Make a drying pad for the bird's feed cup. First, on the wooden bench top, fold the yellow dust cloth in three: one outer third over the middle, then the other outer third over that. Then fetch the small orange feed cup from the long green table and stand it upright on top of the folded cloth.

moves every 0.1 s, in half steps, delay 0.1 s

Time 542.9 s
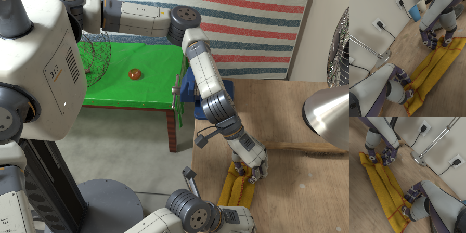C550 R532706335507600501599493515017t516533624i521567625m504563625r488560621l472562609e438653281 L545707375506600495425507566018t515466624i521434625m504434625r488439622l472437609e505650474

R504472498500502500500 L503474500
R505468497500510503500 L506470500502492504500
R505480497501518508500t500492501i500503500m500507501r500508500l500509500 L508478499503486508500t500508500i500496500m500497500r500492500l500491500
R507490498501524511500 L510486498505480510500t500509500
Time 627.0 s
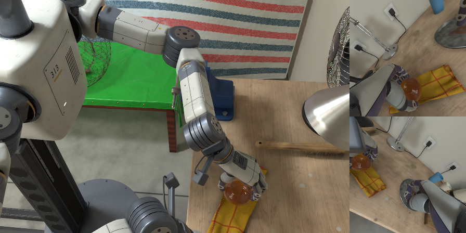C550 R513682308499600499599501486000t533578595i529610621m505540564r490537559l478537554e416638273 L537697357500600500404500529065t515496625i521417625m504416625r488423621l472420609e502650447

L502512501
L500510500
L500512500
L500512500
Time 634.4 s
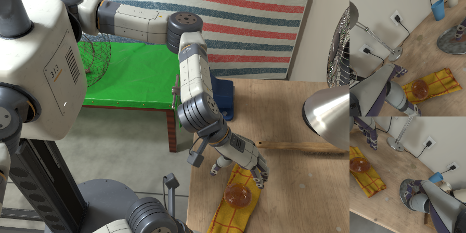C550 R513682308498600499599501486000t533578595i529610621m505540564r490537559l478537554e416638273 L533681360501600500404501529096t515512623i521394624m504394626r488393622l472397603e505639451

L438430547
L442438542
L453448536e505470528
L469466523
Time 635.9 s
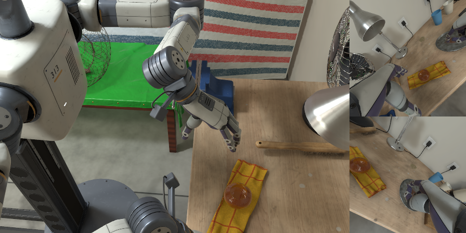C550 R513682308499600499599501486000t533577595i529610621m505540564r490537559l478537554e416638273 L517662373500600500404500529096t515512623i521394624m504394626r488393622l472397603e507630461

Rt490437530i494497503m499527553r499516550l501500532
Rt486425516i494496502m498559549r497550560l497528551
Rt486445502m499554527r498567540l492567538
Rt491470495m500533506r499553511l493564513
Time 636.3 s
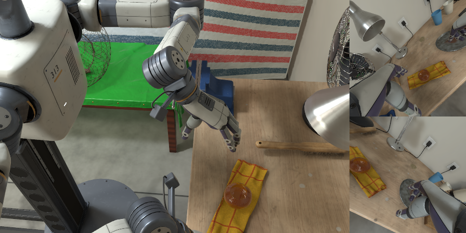C550 R513682308499600499599501486071t521506627i522605624m504580624r488567620l475550602e416638273 L517662373500600500404500529096t515512623i521394624m504394626r488393622l472397603e507630461

Rt496489497m500517500r500523499l498536494
Rr500510498l500512494
hold
hold
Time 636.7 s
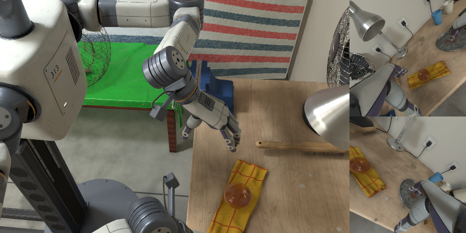C550 R513682308499600499599501486096t515488623i521603625m504606626r488605622l472601604e416638273 L517662373500600500404500529096t515512623i521394624m504394626r488393622l472397603e507630461

Rr500501500
hold
hold
hold
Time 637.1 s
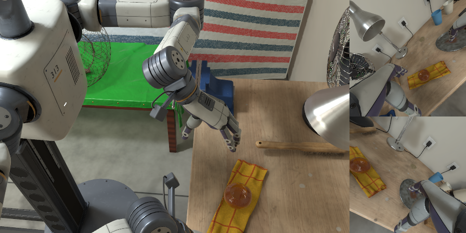C550 R513682308499600499599501486096t515488623i521603625m504606626r488607621l472603603e416638273 L517662373500600500404500529096t515512623i521394624m504394626r488393622l472397603e507630461

hold
hold
hold
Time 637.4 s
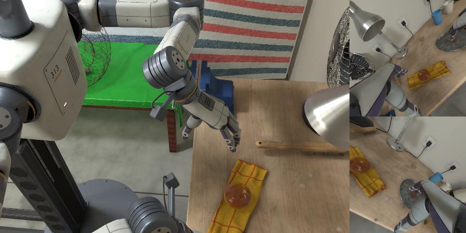C550 R513682308499600499599501486096t515488623i521603625m504606626r488607621l472603603e416638273 L517662373500600500404500529096t515512623i521394624m504394626r488393622l472397603e507630461

hold
hold
hold
hold
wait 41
done
